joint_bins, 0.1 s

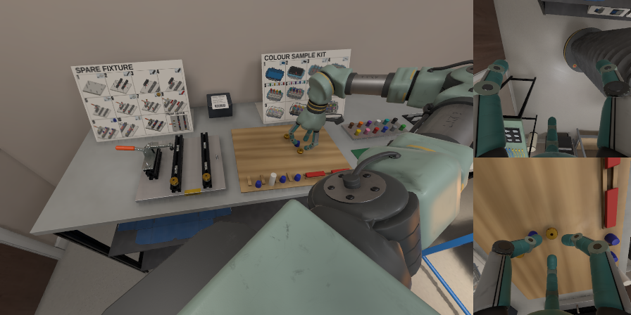R joints 55 102 -70 107 -113 88 63, 275 -583 69, 0 0 -100, -12 99 0, 37, tips 0 -27 146, 23 13 146, -23 13 147. L joints -3 127 24 125 -79 100 -79, 307 331 324, 0 0 -100, 0 -100 0, 142, tips 0 82 147, 71 -41 147, -71 -41 147. Torso joints 380. Base. Head -43 49. Camera 80 -54 552, 48 -45 -75, -68 -74 0

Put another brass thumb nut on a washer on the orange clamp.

128 128 128 129 128 127 127 66 128 128 128 128 128 128 128 128 128 128 128 128 128 128 128 128 255 128 128 128 128 128 128 128 128 128 128 128 128 128 128 128
